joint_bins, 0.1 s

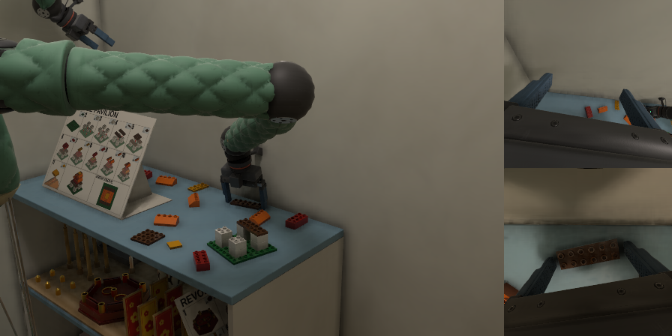R joints 86 44 -114 103 -112 56 -128, 782 -203 14, 23 7 -97, 27 -96 0, 110. L joints 152 -14 146 130 114 52 66, 705 380 440, 75 -18 -64, -8 -98 18, 110. Torso joints 694. Base. Camera -312 -1281 643, 68 66 -32, 69 -72 -1

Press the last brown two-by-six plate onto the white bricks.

128 128 128 128 128 128 128 166 128 128 128 128 128 128 128 255 128 128 128 128
